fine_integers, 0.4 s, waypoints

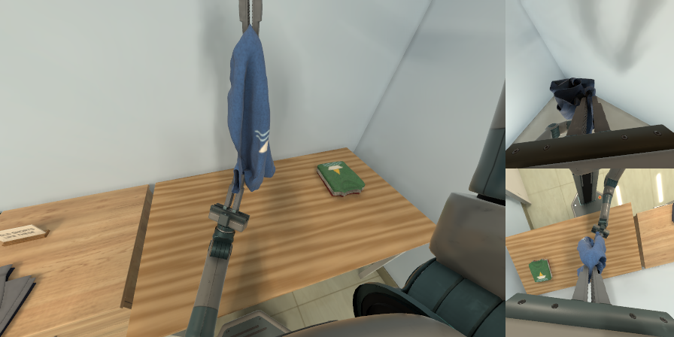R 544 -150 738, 0 0 -100, 42 91 0, 7. L 518 -100 382, 50 -43 75, 65 76 0, 13. Base. Head -17 43. Camera 134 -26 786, 70 -22 -68, -30 -95 0
54385,-14988,73792,6780,30660,-6,700,51815,-10028,38184,2598,6848,-6791,1298,0,0,0,-3013,7514

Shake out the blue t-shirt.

54376,-14999,73811,6803,30661,-10,564,51870,-10006,38182,2603,6861,-6790,698,0,0,0,-3007,7513
